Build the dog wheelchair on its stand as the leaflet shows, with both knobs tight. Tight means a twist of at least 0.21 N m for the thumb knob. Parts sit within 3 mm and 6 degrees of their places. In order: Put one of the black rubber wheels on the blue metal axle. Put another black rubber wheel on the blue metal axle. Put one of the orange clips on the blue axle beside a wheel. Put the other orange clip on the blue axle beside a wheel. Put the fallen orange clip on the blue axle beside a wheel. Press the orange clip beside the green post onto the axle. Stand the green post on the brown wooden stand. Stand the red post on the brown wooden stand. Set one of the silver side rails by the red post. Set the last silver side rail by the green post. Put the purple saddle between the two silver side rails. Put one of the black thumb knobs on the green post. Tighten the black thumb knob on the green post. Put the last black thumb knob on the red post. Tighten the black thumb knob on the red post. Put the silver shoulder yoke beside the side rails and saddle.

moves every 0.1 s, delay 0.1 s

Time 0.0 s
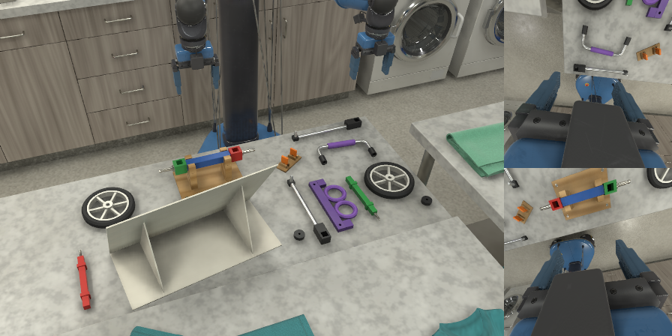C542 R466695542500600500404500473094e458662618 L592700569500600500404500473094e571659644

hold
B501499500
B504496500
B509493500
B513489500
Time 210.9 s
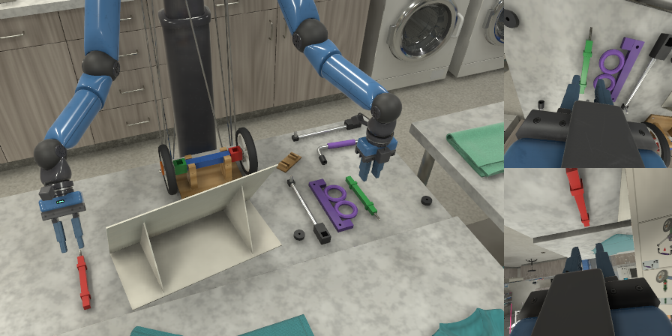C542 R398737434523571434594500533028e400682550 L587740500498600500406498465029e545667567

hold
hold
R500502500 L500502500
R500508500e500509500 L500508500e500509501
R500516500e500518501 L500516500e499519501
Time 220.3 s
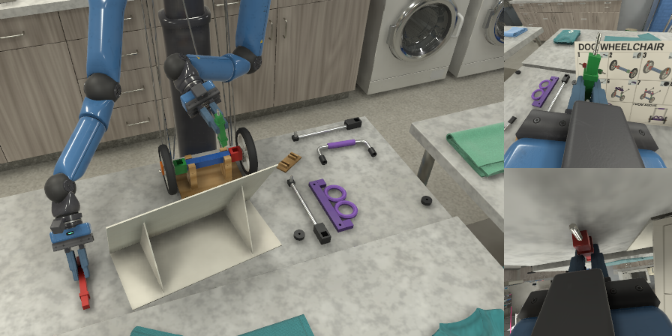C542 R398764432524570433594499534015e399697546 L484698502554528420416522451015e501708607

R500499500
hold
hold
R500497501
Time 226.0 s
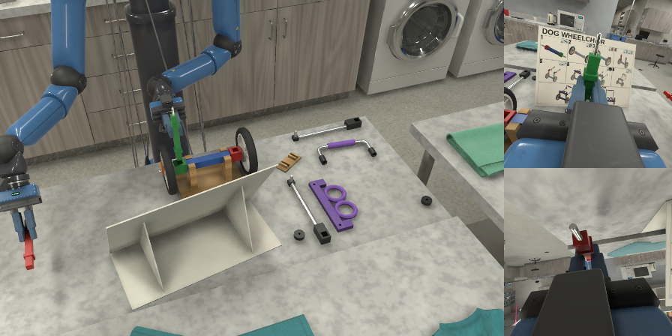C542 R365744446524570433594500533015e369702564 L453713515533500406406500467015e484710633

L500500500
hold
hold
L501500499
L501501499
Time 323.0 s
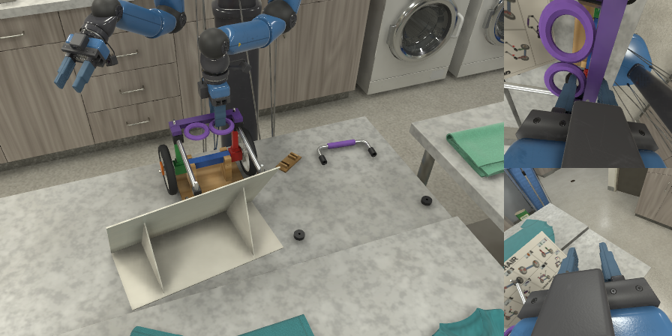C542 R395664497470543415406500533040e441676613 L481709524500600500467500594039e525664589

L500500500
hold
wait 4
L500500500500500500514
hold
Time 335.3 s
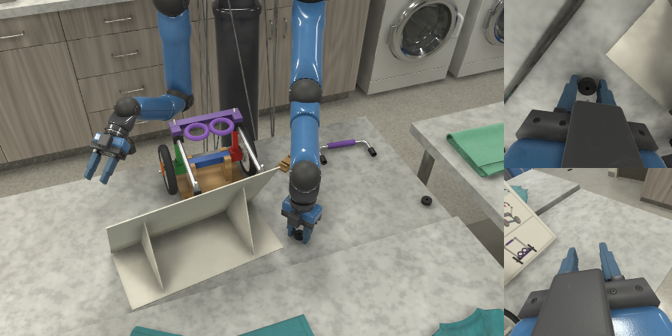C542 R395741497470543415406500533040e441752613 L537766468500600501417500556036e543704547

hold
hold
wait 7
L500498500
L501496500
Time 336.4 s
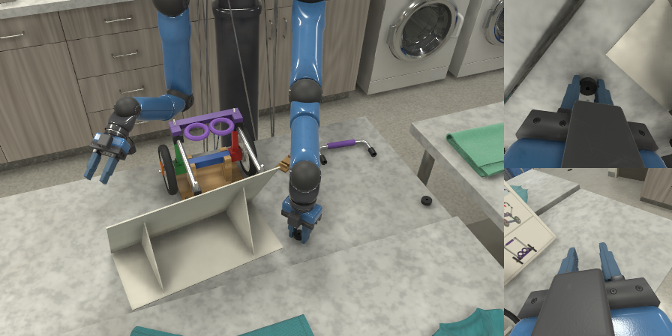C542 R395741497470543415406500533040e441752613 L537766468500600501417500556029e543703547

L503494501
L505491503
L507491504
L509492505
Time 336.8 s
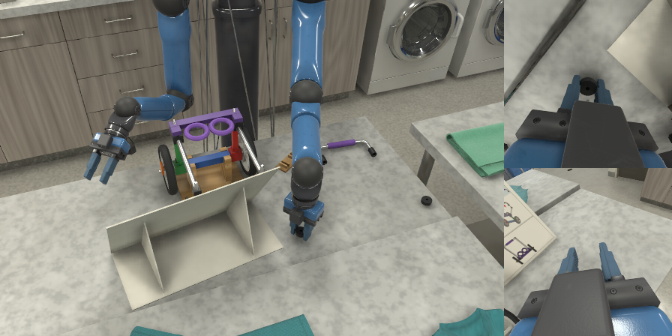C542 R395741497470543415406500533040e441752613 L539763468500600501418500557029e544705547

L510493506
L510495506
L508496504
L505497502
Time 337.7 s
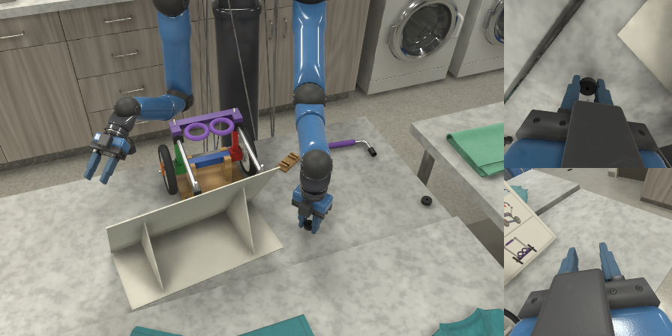C542 R395741497470543415406500533040e441752613 L544760471500600501417500557029e547709550

R500494500e500495499 L500494500e501497501
R500490500e500490500 L500489500e501491501
R500486500e500485500 L500486501e501486501
R500482500e500482501 L500482501e501483501
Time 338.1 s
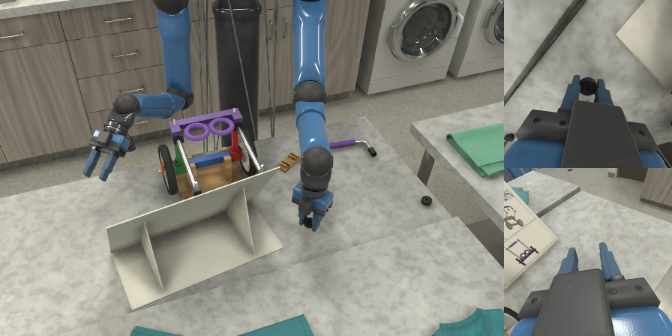C542 R395737497470543415406500533040e441750613 L544757471500600501417500557029e547707550

R500479500e500480500 L500479500e501481500
R500476500e499480498 L500476500e501480500
R500475500e499480498 L500476500e501480500
R500477500e500480499 L500477500e501480500
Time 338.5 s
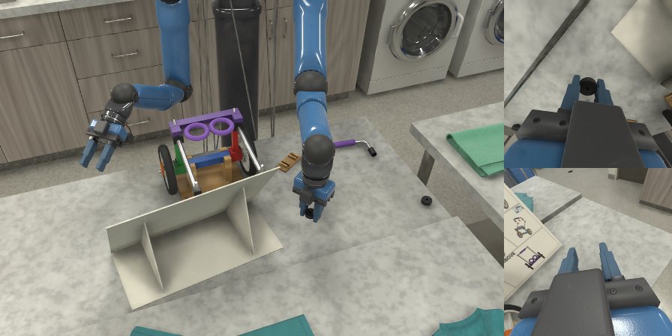C542 R395728497470543415406500533040e440742612 L544747471500600501417500556029e547699550

R500479501e500480500 L500479500e501481500
R500481501e500481501 L500482500e501482501
R500481500e500481501 L500481500e501482501
R500482500e500481501 L500481500e501482501
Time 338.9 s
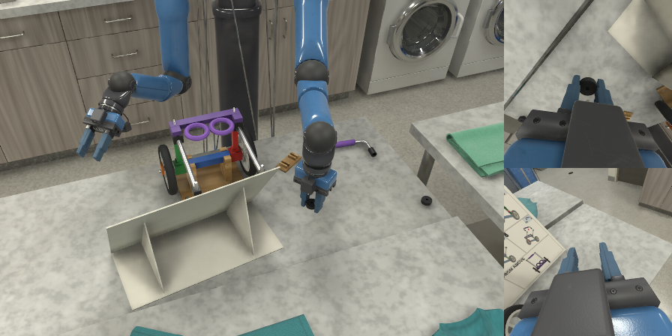C542 R395718497470543415406500533040e440733612 L544738471500600501417500557029e547690550

R500482500e500481501 L500482500e501482501
R500480500e500481500 L500480500e500481501
R500480500e500480500 L500480500e500481501
R500481501e500480501 L500481500e501481501
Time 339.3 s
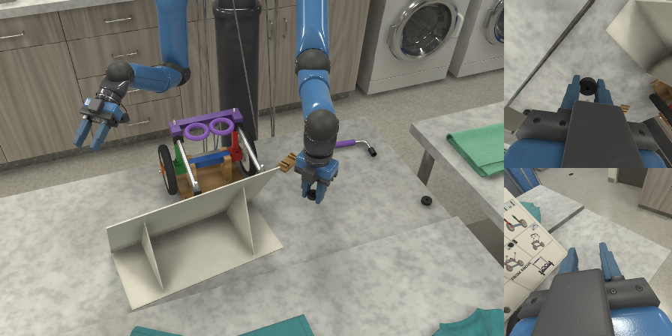C542 R395710497470543415406500533040e440724612 L544729471500600501417500556029e547681550

R500481501e500480501 L500481501e501481501
R500479500e500480500 L500479501e501481501
R500479500e500480500 L500479500e500480500
R500481500e500480500 L500481500e500481500
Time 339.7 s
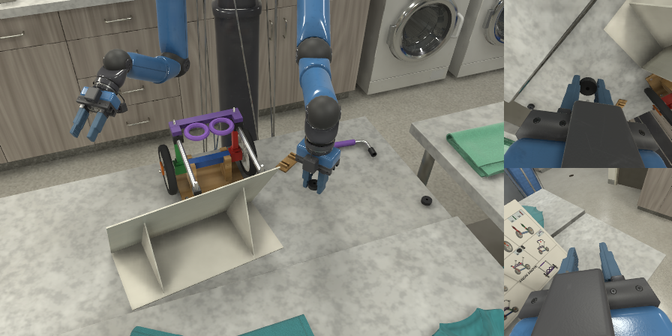C542 R395701497470543415406500533040e440716612 L544720471500600501417500556029e547673550

R500482500e500480501 L500482500e501481501
R500480500e500480500 L500480500e501481501
R500480501e500480500 L500480500e501481500
R500479501e500481500 L500479500e500481500
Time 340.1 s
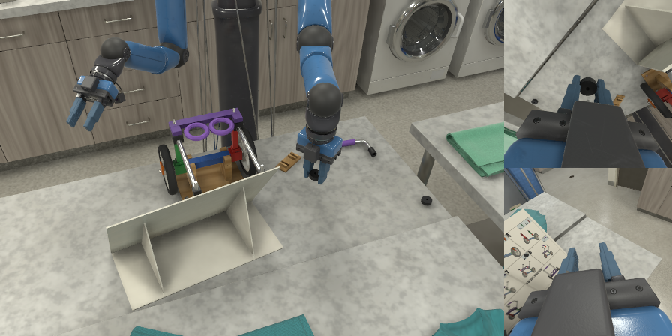C542 R395692497470543415406500533040e440707612 L544712471500600501417500557029e547664550

R500481500e500481500 L500480500e500482501
R500481500e500481500 L500481500e501482501
R500480500e500481500 L500481500e501482501
R500480500e500481500 L500481500e501482501
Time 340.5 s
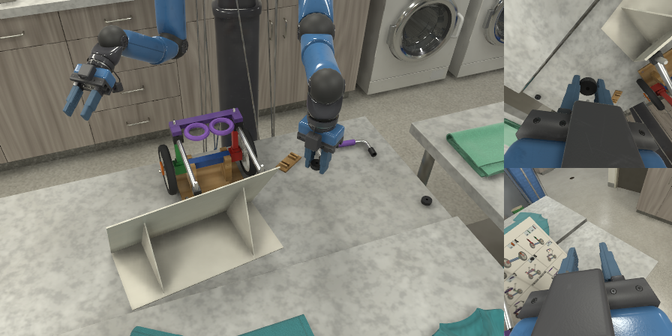C542 R395684497470543415406500533040e440698612 L544703471500600501417500557029e547655550

R500482500e500481501 L500481501e500482501
R500482500e500480501 L500481501e500481501
R500480501e500480501 L500481500e500480500
R500479501e500480500 L500480500e501480500
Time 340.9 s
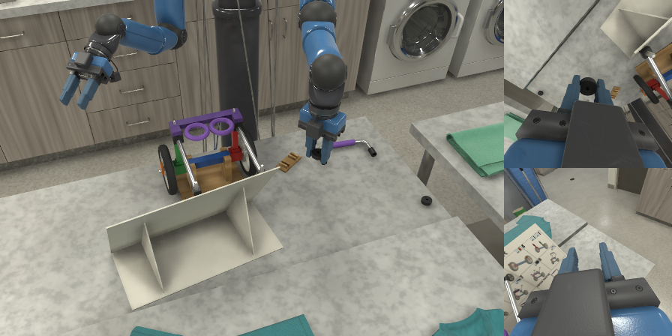C542 R395675497470543415406500533040e440690612 L544695471500600501417500556029e547647550

R500480500e500480500 L500480500e501481500
R500482500e501480501 L500482500e501481501
R500486500e501480503 L500485500e501482501
R500490500e501485503 L500489501e501487501
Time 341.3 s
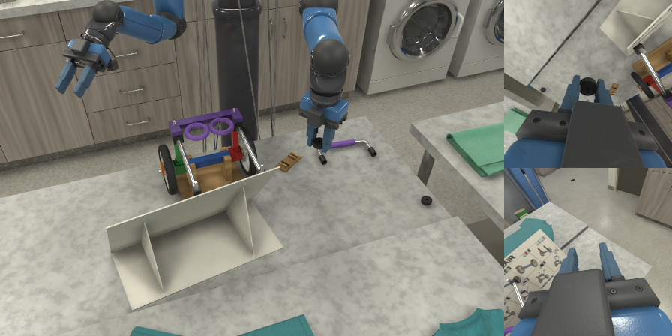C542 R395667497470543415406500533040e440681612 L544686471500600501417500557029e547638550

R500494500 L500494501
hold
hold
L500498499
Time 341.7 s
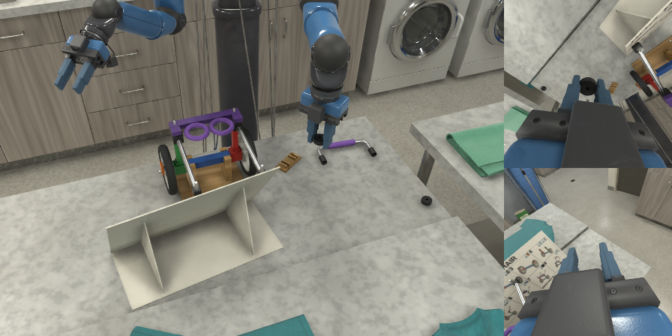C542 R395665497470543415406500533040e441677613 L544684471500600501417500556029e547634550

hold
hold
R498499503500501500500 L496500503499498500500
R495498505500502500500 L490501505499496500500
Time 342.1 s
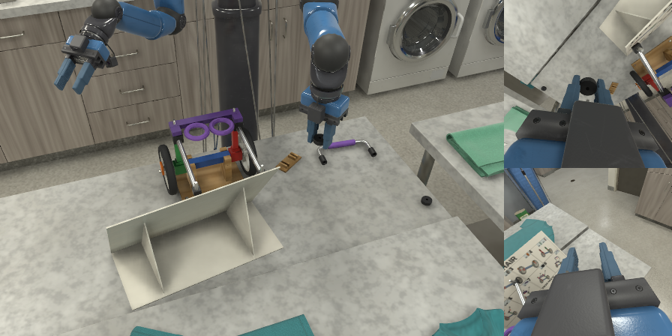C542 R395665497470543415406500534040e441677613 L544684471500600501417500556029e547634550

R491498507500503500500 L481502508500493500500
R487499509500504500500 L473503510500490500500
R482499512500505500500 L467506514500488500500
R478498514500506500500 L463507517500486501500
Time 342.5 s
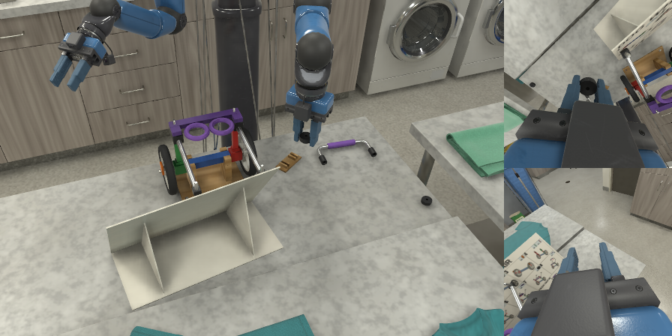C542 R390665501465543417408500538040e441677613 L534686475500600500411500545029e543638553

R478498515500507500500 L461507519500485501500
R479499516500507500500 L460506518500485500500
R479499516500507500500 L461505518500485500500
R479499515500507500500 L461505518500484500500
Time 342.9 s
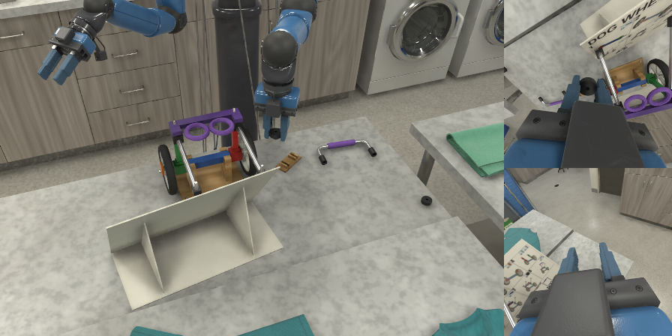C542 R381664507457543420412500547040e441677615 L517689483500600499403500524029e535645559

R479499514500507500500 L461506518500485500500
R478499515500507501500 L460506518500485501500
R477499515500507501500 L460506519500485501500
R478499515500507500500 L461505519500485500500
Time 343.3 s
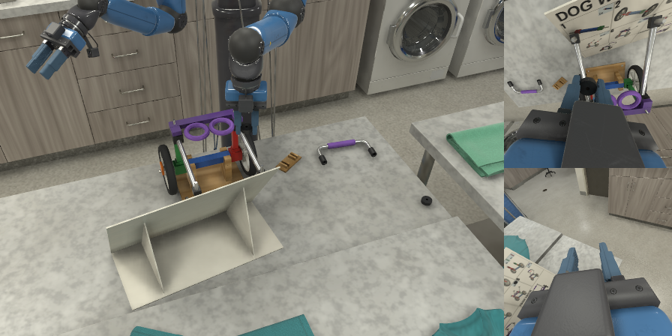C542 R371664514449542425417500556040e441677615 L499692491500600499400500500029e527648564

R479499515500506500500 L461504519500485500500
R480499514500506500500 L462504520500486500500
R483499512500506500500 L462504521500486501500
R486499510500505500500 L462504520500485501500
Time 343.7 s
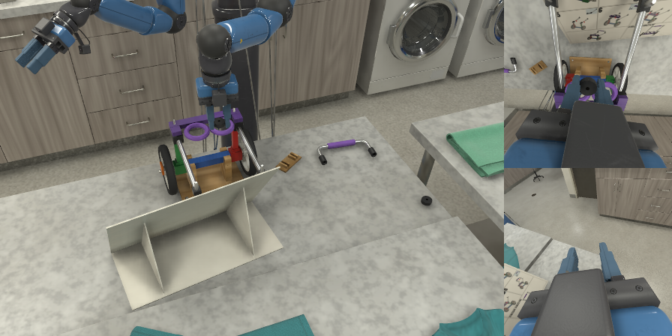C542 R362664520442542430423500564040e441677615 L482694500501600499403500477029e520649569

R490499508500504500500 L463504521500485500500
R493500505 L462505522500485500500
R497500502 L463506522500485500500
L466506520500486501500
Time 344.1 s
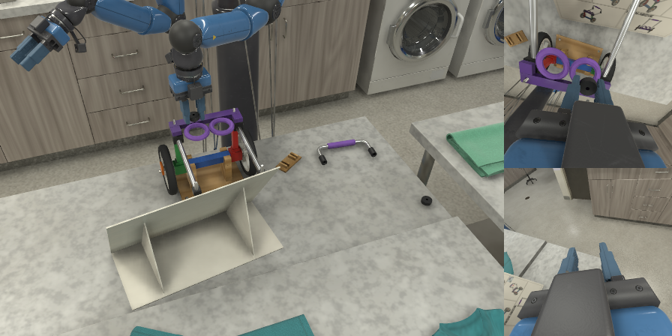C542 R358664523439543433426500567040e441677615 L465696509501600499411500455029e512649573

L471507516500488501500
L478507513500491500500
L487506508500494500500
L494505504500497501500
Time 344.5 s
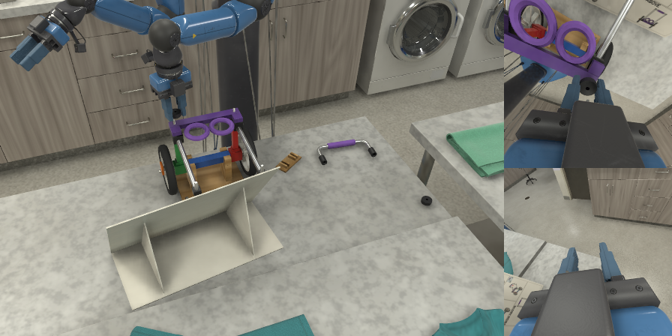C542 R358664523439543433426500567040e441677615 L453700516501600499419500441029e506648576

L498503501
hold
hold
L501500500
hold
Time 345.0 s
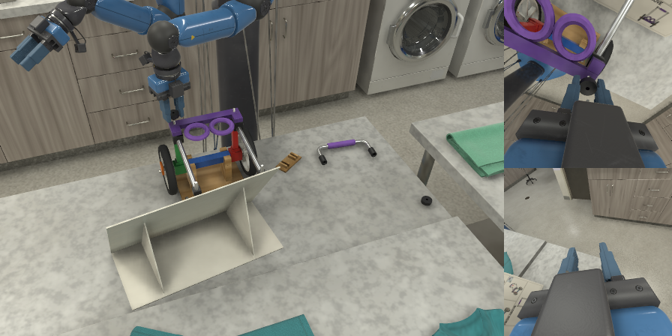C542 R358664523439543433426500567040e441677615 L452701516500600499420500440029e505648577

L500500500
hold
L500500500
L500501499
L500501499
L500501499
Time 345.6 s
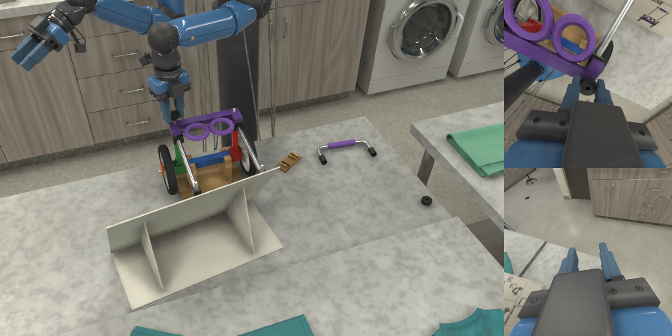C542 R358664523439543433426500567040e441677615 L452701516500600499420500440029e505647577

hold
L500500499
L500500500
hold
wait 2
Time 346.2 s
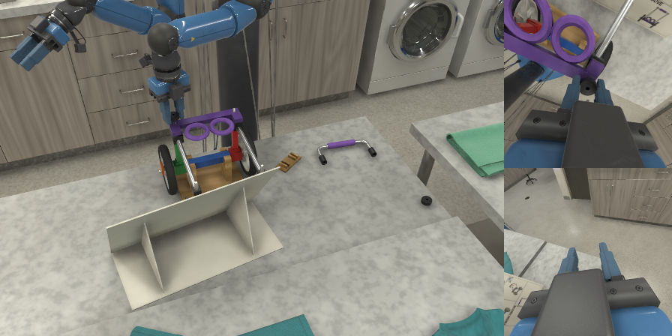C542 R358664523439543433426500567040e441677615 L452702516500600499420500440029e505647576

hold
hold
L500501500
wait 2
L500500500
L500501500
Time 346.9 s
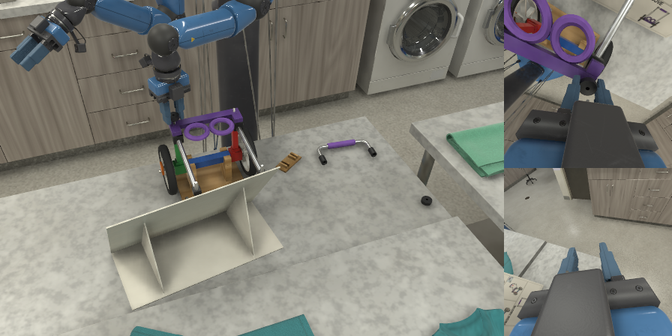C542 R358664523439543433426500567040e441677615 L452702516500600499420500440029e505647576

hold
L501500500
L501501500
hold
L500500500
hold
L500499500
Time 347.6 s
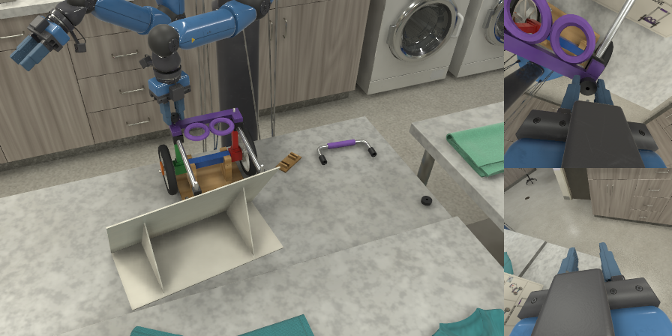C542 R358664523439543433426500567040e441677615 L452703516500600499420500440029e505647576

hold
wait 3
L500500500501504500500
L500501500501512499500
L500501500500521499500
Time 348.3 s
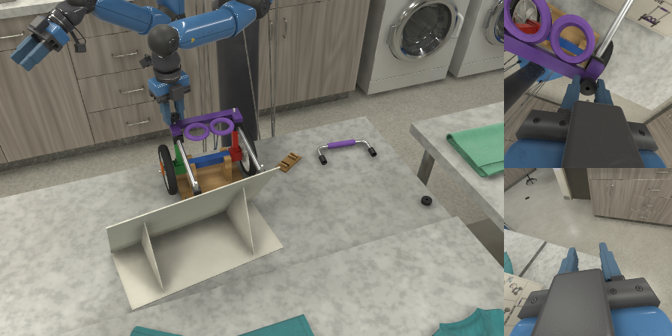C542 R358664523439543433426500567040e441677615 L452703516500600500419500442029e505647576

L500501500499527500500
L500501500500533500500
L501501500500538500500
L501501500500540500500
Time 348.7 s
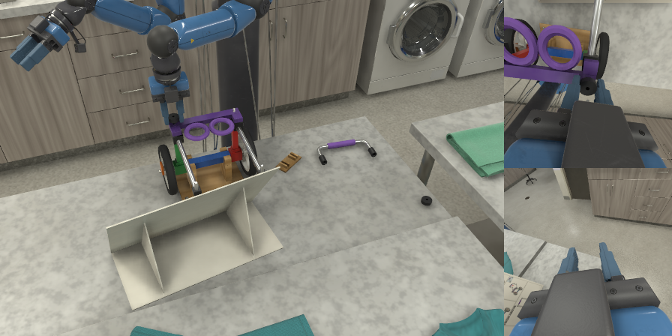C542 R358664523439543433426500567040e441677615 L452703516501600500402501479029e505647576

L500501500500540500500
L500501500500541499500
L500501500500541499500
L500501500500541500500
